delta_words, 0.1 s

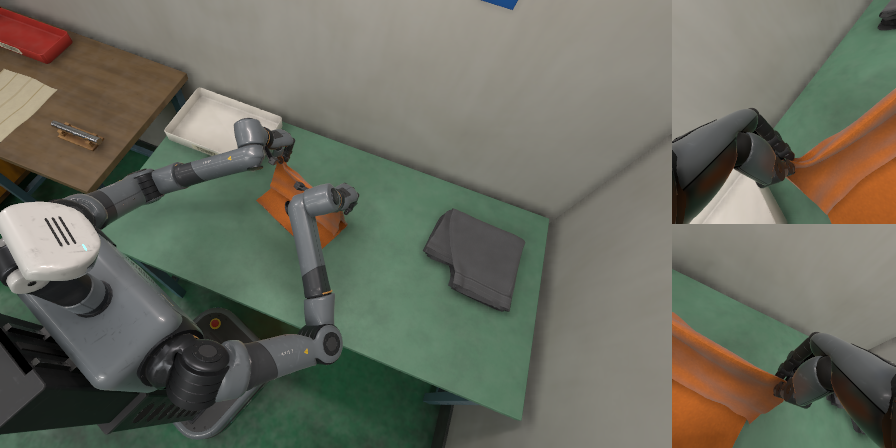R 84 989 544, 0 100 0, 68 0 73, 1, tips 17 38 124, 24 55 125, 6 56 125, -13 48 121. L -96 990 717, -2 100 0, -68 -1 -74, 0, tips 17 -35 123, 24 -51 125, 6 -52 126, -13 -48 121. Base. Camera 1162, 7 90 44, 100 -8 0

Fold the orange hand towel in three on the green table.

R right 2 up 4 away 2 tipaway 0 close 1t504530486i499485493m500490495r500500500 L right 2 up 3 away 3 tipaway 0 close 1t504471488i498519491m500512494r500500500 B500500500
